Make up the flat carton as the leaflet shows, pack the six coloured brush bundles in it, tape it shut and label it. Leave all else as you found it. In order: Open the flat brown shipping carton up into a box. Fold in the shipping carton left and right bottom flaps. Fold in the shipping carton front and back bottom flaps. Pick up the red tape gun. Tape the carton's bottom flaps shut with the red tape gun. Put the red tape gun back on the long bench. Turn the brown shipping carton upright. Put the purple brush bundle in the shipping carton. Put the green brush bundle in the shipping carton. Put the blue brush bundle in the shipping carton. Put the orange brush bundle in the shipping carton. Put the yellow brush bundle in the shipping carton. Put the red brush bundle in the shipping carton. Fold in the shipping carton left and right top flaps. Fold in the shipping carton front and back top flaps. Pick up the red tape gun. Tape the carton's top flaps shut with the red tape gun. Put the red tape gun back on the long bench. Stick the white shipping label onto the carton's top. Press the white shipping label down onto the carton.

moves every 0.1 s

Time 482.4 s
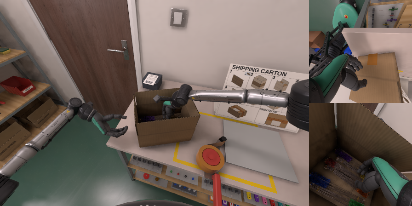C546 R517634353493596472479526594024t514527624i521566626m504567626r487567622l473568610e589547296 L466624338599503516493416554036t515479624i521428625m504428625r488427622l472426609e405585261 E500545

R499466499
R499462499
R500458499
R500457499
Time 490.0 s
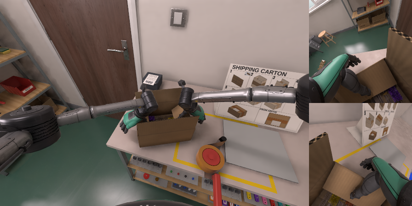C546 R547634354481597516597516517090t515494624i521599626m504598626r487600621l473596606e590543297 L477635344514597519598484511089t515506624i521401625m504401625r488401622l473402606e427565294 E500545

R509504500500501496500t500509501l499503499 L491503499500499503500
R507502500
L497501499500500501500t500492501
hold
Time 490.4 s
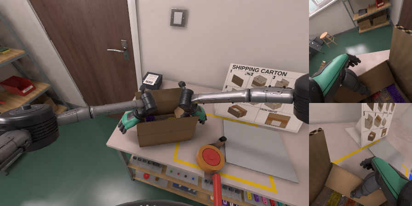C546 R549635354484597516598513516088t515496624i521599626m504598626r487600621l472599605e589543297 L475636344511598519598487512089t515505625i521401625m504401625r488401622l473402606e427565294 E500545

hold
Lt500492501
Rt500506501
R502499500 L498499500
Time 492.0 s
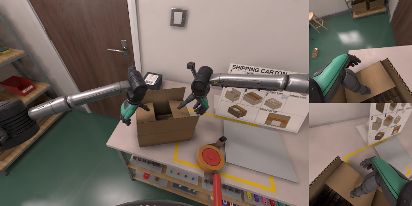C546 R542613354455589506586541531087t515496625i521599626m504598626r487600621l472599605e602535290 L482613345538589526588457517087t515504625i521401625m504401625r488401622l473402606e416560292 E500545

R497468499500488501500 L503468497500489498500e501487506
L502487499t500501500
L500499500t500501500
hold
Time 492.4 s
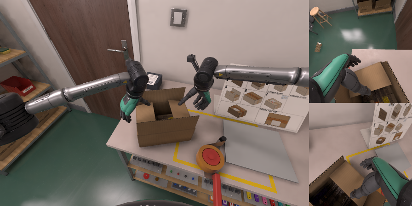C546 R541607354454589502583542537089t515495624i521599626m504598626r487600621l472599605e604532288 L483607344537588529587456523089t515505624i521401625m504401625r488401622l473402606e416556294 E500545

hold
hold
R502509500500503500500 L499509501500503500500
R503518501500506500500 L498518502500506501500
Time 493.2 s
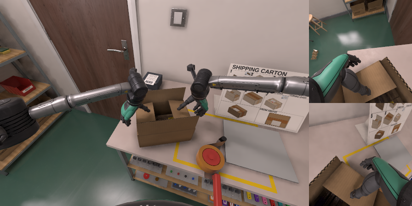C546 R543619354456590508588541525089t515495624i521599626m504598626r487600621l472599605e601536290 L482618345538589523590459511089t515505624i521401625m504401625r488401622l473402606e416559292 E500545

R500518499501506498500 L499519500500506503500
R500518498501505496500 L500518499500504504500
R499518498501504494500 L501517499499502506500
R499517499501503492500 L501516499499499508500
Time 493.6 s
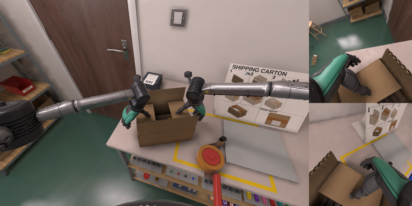C546 R543626354463592512592535519090t515493624i521599626m504598626r487600621l472599605e597539293 L481626345533592520593465507090t516507624i521401625m504401625r488401622l473402606e419561293 E500545

R501516500501502491500 L500515499499498509500
R504515499501501491500 L498514498499498509500t499498500
R506514500501501492500t500502501 L496514498499499508500
R507511500501501492500 L494512498499499508500
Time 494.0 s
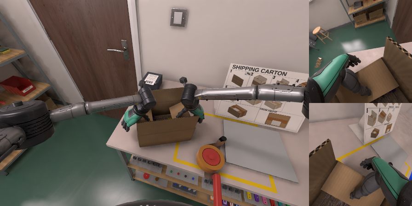C546 R545632354474596514596524518091t515493624i521599626m504598626r487600621l472599605e592541295 L480632345522596520597476510090t516506624i521401625m504401625r488401622l473402606e424562294 E500545

R508509501501501493500 L492510498499499507500
R508508501501501494500 L491508498499499506500
R509507501501501495500t500504501 L491506498499499505500t498497501
R508505500501501495500 L492505498499499505500t498496501
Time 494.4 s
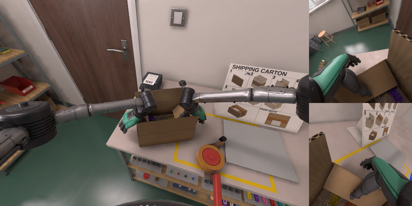C546 R549635355481597516597516517092t515492624i521599626m504598626r487600621l472599605e590543296 L476635344514597519598484511092t516509624i521401625m504401625r488401622l473402606e426563295 E500545

R505503500t500505501 L495503499t498495501
Rt500506501 Lt498494501
Lt497493501
R501501500t500506501 L499500500
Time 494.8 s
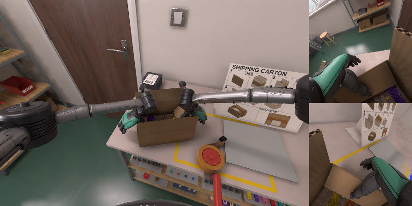C546 R549635355483597516598514517090t515493624i521599626m504598626r487600621l472599605e590543297 L475635344512598519598486512091t516507624i521401625m504401625r488401622l473402606e427563295 E500545

hold
Rt500506501 Lt497494501
R502500500t499506500 L498500499t497494501
R503501501500500499500 L497501499500500501500t497493501
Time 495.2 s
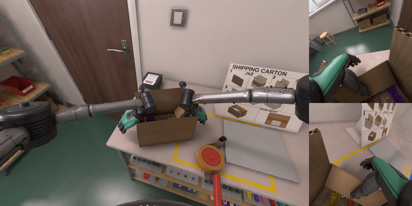C546 R550636354483597516598514517090t515494624i521599626m504598626r487600621l472599605e590543296 L475635344512598519598486512090t515506624i521401625m504401625r488401622l473402606e426563295 E500545

R504501501 L496501499
R504501501500501499500t500507501 L496500500500500501500t498493502
R505500501500501499500 L496500500
R505500501 L495500499500500501500
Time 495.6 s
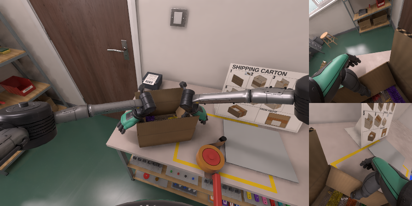C546 R551636355485598516598513516089t515494624i521599626m504598626r487600621l472599605e590543297 L474635344511598519598487512092t514508624i521401625m504401625r488401622l473402606e426563294 E500545

R504500501500500499500t500507502 L496501499t499490502
Lt499489502
L498501499500500501500t499487502
hold
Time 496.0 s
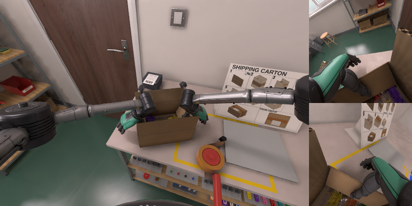C546 R551636355485598516598512516090t515494624i521599626m504598626r487600621l472599605e590543297 L474635343511598519598487512093t515509624i521401625m504401625r488401622l473402606e426563294 E500545

Rt501508502 Lt499486502
Lt499486502
Rt501509502 Lt499485502
Lt498484502
Lt498484502
Lt498484502
Lt498483502
hold
Lt498482502
hold
Lt498482502
Rt501509502 Lt498481502
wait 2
Rt501509501 Lt497481503
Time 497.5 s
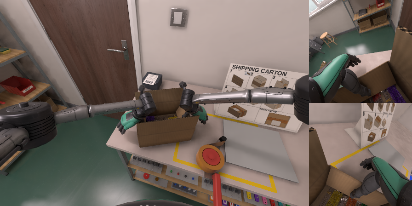C546 R551636355485598516598512517089t515495625i521599626m504598626r487600621l472599605e589543297 L474635343511598519598487512091t515507624i521401625m504401625r488401622l473402606e426563295 E500545

Lt497480503
hold
L495501500
Lt498480502
hold
Rt500511502
hold
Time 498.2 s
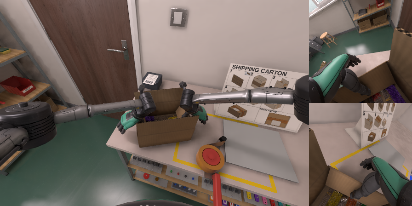C546 R551636355485598516598512516090t515494624i521599626m504598626r487600621l472599605e589543297 L474635343511598519598486512089t515506625i521401625m504401625r488401622l473402606e426563294 E500545

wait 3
Rt500512502
Lt499480501
hold
hold
Rt500512502
hold
hold
Rt500513503
Lt499480502
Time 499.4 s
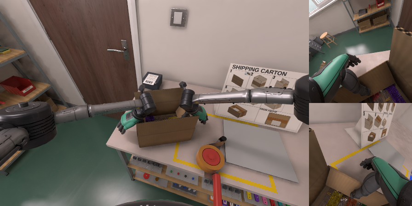C546 R551636355485598516598512516090t515494624i521599626m504598626r487600621l472599605e589543297 L474635343511598519598487512089t515506624i521401625m504401625r488401622l473402606e426563294 E500545

hold
hold
R505501501t500511501
hold
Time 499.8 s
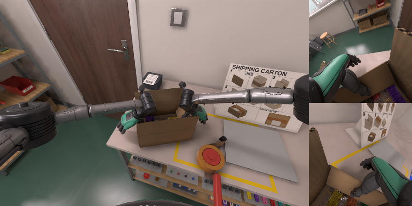C546 R551636355485598516598512517088t515496625i521599626m504598626r487600621l472599605e589543297 L474635343511598519598487512090t515506624i521401625m504401625r488401622l473402606e426563295 E500545

Lt499479503
hold
L496501500
R499499500500500501500 L499500500500500500500t499480502
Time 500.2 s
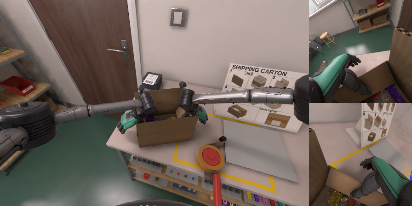C546 R551636355485598516598512516089t515494624i521599626m504598626r487600621l472599605e589543297 L474635343511598519598486512089t515505625i521401625m504401625r488401622l473402606e426563295 E500545

R493497499500500503500 L503498501500500498500
R489494498500499505500 L506496502500501496500
R488490499499499507500 L509493502501501494500t500488501
R488487499499499508500t501505501 L510488502502501492500t500494500
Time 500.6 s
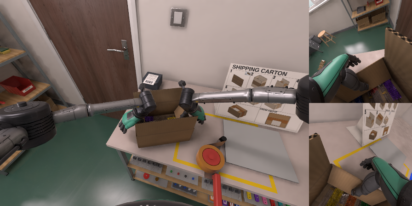C546 R547634354479597515597518517082t515502626i521599626m504598626r487600621l472599605e590543296 L477634344517597519598481511075t514492626i521401625m504401625r488401622l473402606e425563294 E500545

R489485499499499509500t501502500 L510485502502502491500t501500500
R491483500499498510500t501500500 L507483503501502490500t501503499
R494481500498498511500t500498500 L505482503501502490500t501506499
R498480501499498510500t500497500 L501480502501502490500t501507499
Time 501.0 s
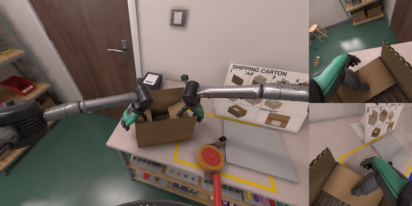C546 R543627354466593513593532519082t516502626i521599626m504598626r487600621l472599605e595540294 L481627345530593520594468508078t515494626i521401625m504401625r488401622l473402606e420561294 E500545

R500479501499498509500t500494499 L499478500501501491500t500508499
R500475501499494507500t500495499 L499475499501497493500t500508499
R499471501499490504500t500496499 L501472498501491495500t500506499
R498466501500487502500 L503467497500487496500
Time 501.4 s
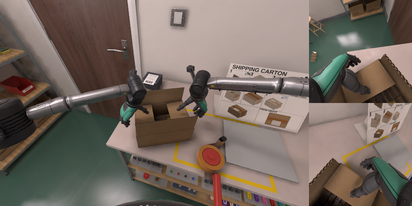C546 R542617354456589508588541526087t515496625i521599626m504598626r487600621l472599605e601536290 L481617345538589524590458512087t515503625i521401625m504401625r488401622l473402606e415558292 E500545

R498464501500487501500t500498500 L505464496500486497500t500502500
R498473501500491501500e505486496 L504473497500491498500
hold
R499498500500499500500
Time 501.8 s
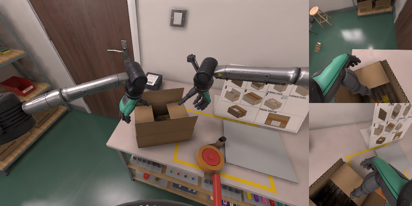C546 R541607354454589503583542537089t515494625i521599626m504598626r487600621l472599605e603532289 L482607344538588529586455523089t515505625i521401625m504401625r488401622l473402606e415556293 E500545

R500501500
L500500500
hold
R499495500500497500500t500503500i500497500m500497500r500494500l500497501 L501495498500497500500t500496500i500504500m500505500r500504500l500504502
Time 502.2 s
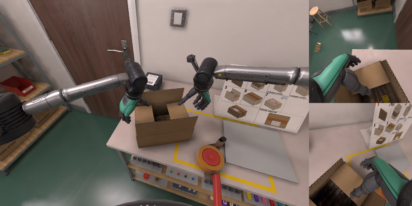C546 R541607354454589502583542537089t515494625i521599626m504598626r487600621l472599605e604532289 L482607344538588529586455523089t515505625i521401625m504401625r488401622l473402606e415556293 E500545

R496485501500491501500t500508500i500491500m500491500r500489500l500492503 L501485496500490498500t500491500i500510500m500511500r500509500l500509504e500494503
R494477502500486502500t500510500i500490500m500489500r500487500l500492503 L501478494500485497500t500489500i500512500m500512500r500511500l500511503e498487505
R493476502500483501500t500509499i500490499m500489499r500487500l500493503 L500477493500483497500t500490500i500511500m500512501r500511500l500511502e497484505
R491478502500482501500t500509499i500490499m500488499r500487500l500490502 L501479492500482497500t500490500i500511500m500512500r500511500l500511500e498483504
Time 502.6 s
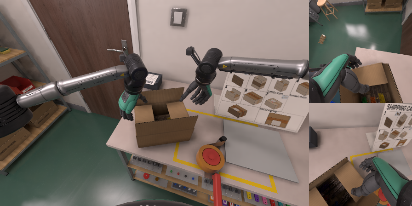C546 R539599355453588494575543551068t515504625i521588626m504587626r487586621l472591608e605529288 L482599342535587536579453538065t515494625i521413625m504414625r488412622l473414609e415551295 E500545

R489481503500482502500t500510500i500489500m500489500r500495500l500492501 L502481493500482496500t500490500i500510500m500506500r500511500l500504500e498483503
R488484505500483502500t500511500i500494500m500495500r500495500l500490500 L502484492499482496500t500491500i500505500m500505500r500505500l500504500e498484502
R487486507500483502500t500504500i500495500m500496500l500497499 L503486490499483496500t500501500i500501500m500501500r500504500e498485502
R486486508500483502500t500503500l500497500 L505487490500483496500t501488498i500508499m500507499e498485502
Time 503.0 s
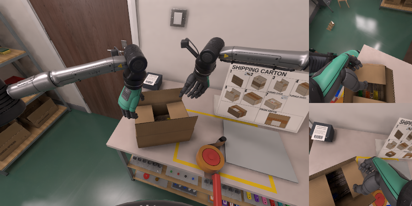C546 R534592356454587482558544568048t515515624i521578625m504578625r487578621l473580609e603527289 L483593339529585544564449557048t515485625i521422626m504422625r488421622l473421609e414545296 E500545

R485488509500483501500m500499500 L506488489500482496500t500498500i500502500m500502500e499485502
R484488511501483501500t500513498i499493499m500497499 L506489488500482496500t501488498i500506499m500503499e500487502
R484491511501483502500t500502500i500499500m500499500 L506490488499483496500t500503500i500497500m500498500
R484495510500483502500 L506494488499483496500m500499500
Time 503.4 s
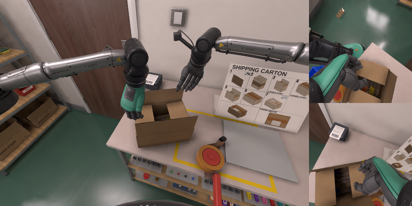C546 R528588360458586472539545580037t515522624i521573625m504575625r487577621l473579609e598527292 L485588334521584550544446571036t516477624i521427625m504425625r488423622l473421609e414539296 E500545

R482496510500483502500m500501501 L507496488500482496500
R481498510500482501500 L508499487500482497500
R479500511501482502500 L508501485500483497500
R477502513501483502500 L509501484500483496500
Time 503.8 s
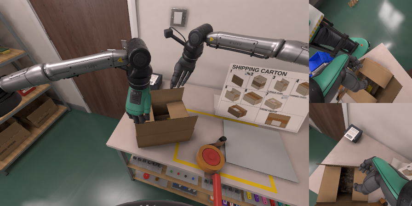C546 R520587364465585461516546587043t515518625i521576625m504576625r487577621l473579609e591528297 L488587329512583555522444580043t515482624i521424625m504424625r488423622l473421609e414541297 E500545

R475504514501483502500 L509502483500482496500
R475504514501483501500 L508503484500482496500
R478505512500483501500 L507505486500483496500
R483504509500484502500 L505505489500484496500
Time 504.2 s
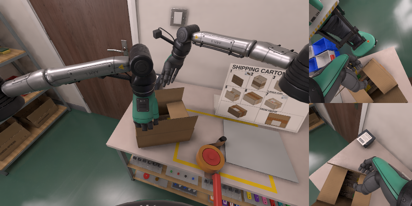C546 R511588369474585454493546588043t515518625i521576625m504576625r487577621l473579609e578532302 L491588322502582557498443582043t515482624i521424625m504424625r488423622l473421609e415543296 E500545

R490507505501486501500 L504506493500485497500
R496509502501489501500 L503510497500488497500
R499515499501493501500 L502516499500492498500
R501521498500495501500 L500523501500495499500
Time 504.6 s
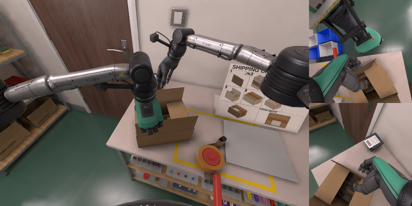C546 R508593370481585450477545586043t515518625i521576625m504576625r487577621l473579610e572535304 L492593321495582557481444580043t515482624i521424625m504424625r488423622l473421609e414546296 E500545

R501527497500496500500 L500528504500496499500
R501526496500497500500 L499526505500497499500
R501515498 L499515503
R501504499
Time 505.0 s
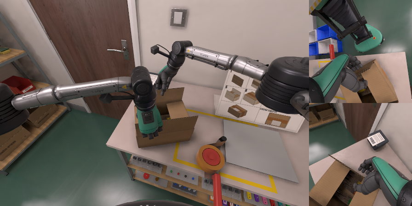C546 R509602369483584449473546585043t515518625i521576625m504576626r487577621l473579610e572540303 L492602322493583556477444580043t515482624i521424625m504424625r488423622l473421609e414550294 E500545

hold
hold
R501499495500500501500 L499498505499500499500
R502498489501500501500 L498497510
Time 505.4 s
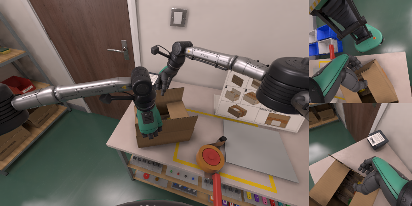C546 R509602368482585450473545585043t515518625i521576625m504576625r487577621l473579609e573540303 L492602323494583556477444580043t515482624i521424625m504424625r488423622l473421609e414550294 E500545

R503497486501500502500 L497497513498499499500
R503497486 L498498513498499499500
R502499485500501502500 L498500515498499498500
R502501484501501503500 L497501515498499497500
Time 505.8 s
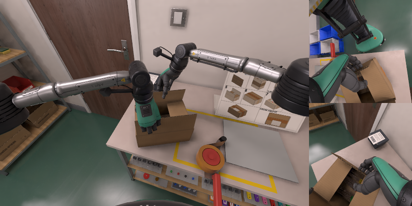C546 R510601363480585451473543586046t515518625i521578625m504580626r487577621l473579610e581539301 L491602328495585553475448582045t515482624i521423625m505421625r488423622l473421609e414550295 E500545

R502504484501500503500m500496499e518499493 L497503515498498497500i500501500m499504500
R502505485500500503500i499497500m501494499 L497505515498498498500m499506500r500501499
R501507485500500503500m501492499r500498500 L498506515498498498500m499507500
R501509485500500503500i499497500m501491498 L498508516498498497500i500502500m499508499r500501500
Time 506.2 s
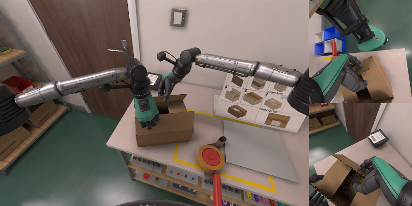C546 R511602358476586454472539588046t515517625i521576625m504582626r487578621l473579609e588539298 L490603333497587549472453584046t515482624i521423625m504419626r488423621l473421609e414551295 E500545

R501510485500500502500i500498500m501490498r501497501 L498509515498498497500i500501500m499509499
R501511486500501502500i501500500m501490498 L498510514497498498500
R501513487501501502500m500490499 L497511514496497498500m499510499
R500514487502501501500i500501500r500496500 L497512513495497498500
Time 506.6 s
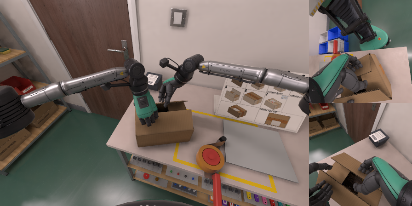C546 R512606354473586457472535589042t515517625i521575625m505574625r488578622l473579610e593541295 L489607338499590543469459586044t515483624i521424625m504421625r488424622l473421609e416552295 E500545

R500515488502502501500 L497512513494497498500m500510499
R500515490502502501500m500498500 L498513512493497499500
R500515491502502501500m500504501 L498514510492497499500
R500515492502501500500m500506501r500495499 L499514508491497498500m500499500
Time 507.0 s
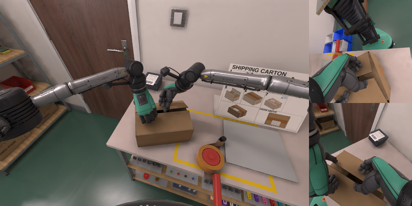C546 R512610351471588463474530592041t515517625i521576625m504571625r487578622l473579610e597542293 L488612341500594533464469588040t515483624i521423625m504431624r488424622l473421609e420554296 E500545

R501516492502501500500 L499515507490497498500m500494500
R501514493502501501500m500503500 L499515506490498498500m500493501
R501510495 L499511504494499499500
hold
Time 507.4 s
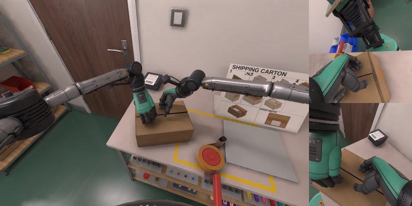C546 R512614349470590467474525593043t515517625i521576625m504576625r488575621l473579610e599543291 L488616343503598520461483590043t515482624i521423625m504424625r488424622l473421609e425557297 E500545

R500504498499501500500r500498501
Rr500499501 Li500502501
hold
hold
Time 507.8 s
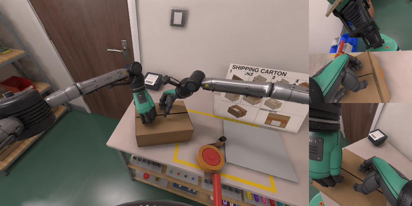C546 R512614349469590468475525593043t515517625i521576625m504576625r488574621l473579610e599543291 L488616343502598520461483590043t515482624i521424626m504424625r488424622l473421609e425557297 E500545

Rr499501501 L500504502498499500500
L499506502495499499500
Rr499501501 L499507502494499499500
Rr499502500 L498507502495499499500
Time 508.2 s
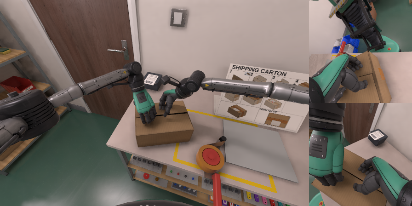C546 R512614349469590468475525593043t515517625i521576625m504576625r488575622l473579610e599543291 L488617343504599514460489591043t515482624i521424626m504424625r488424622l473421609e428557298 E500545

L498508502495499499500i499501499
L499508502495499499500
R501500501r500502501 L499508502496500499500
R501496502 L499508501496501499500
